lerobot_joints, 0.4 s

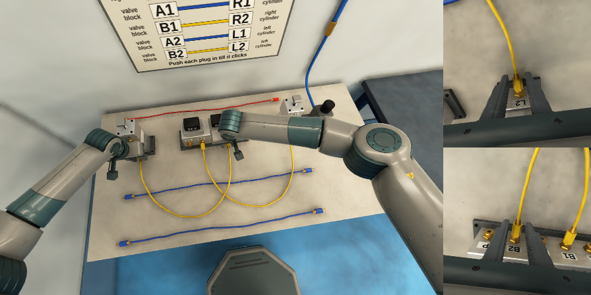R joints 82 3 -102 67 -104 71 -111, 717 58 51, 20 0 -98, -1 100 0, 31. L joints 79 51 -97 80 79 -64 33, 712 419 46, 20 0 -98, 0 100 0, 31. Torso joints 805. Base. Camera 387 121 797, 39 -4 -92, -14 -99 -1
{"right_j1.pos": 81.9, "right_j2.pos": 2.7, "right_j3.pos": -102.0, "right_j4.pos": 67.1, "right_j5.pos": -104.4, "right_j6.pos": 70.8, "right_j7.pos": -111.3, "right_grip.pos": 24, "left_j1.pos": 79.3, "left_j2.pos": 50.9, "left_j3.pos": -97.2, "left_j4.pos": 80.1, "left_j5.pos": 79.2, "left_j6.pos": -63.5, "left_j7.pos": 33.0, "left_grip.pos": 24, "t1.pos": 805.2, "forward.pos": 0.0, "left.pos": 0.0, "turn_left.pos": 0.0}

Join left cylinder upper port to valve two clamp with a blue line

{"right_j1.pos": 81.8, "right_j2.pos": 2.6, "right_j3.pos": -102.0, "right_j4.pos": 66.9, "right_j5.pos": -104.3, "right_j6.pos": 70.8, "right_j7.pos": -111.4, "right_grip.pos": 24, "left_j1.pos": 79.3, "left_j2.pos": 50.9, "left_j3.pos": -97.2, "left_j4.pos": 80.0, "left_j5.pos": 79.5, "left_j6.pos": -63.7, "left_j7.pos": 32.7, "left_grip.pos": 24, "t1.pos": 805.2, "forward.pos": -0.6, "left.pos": -0.1, "turn_left.pos": 0.0}
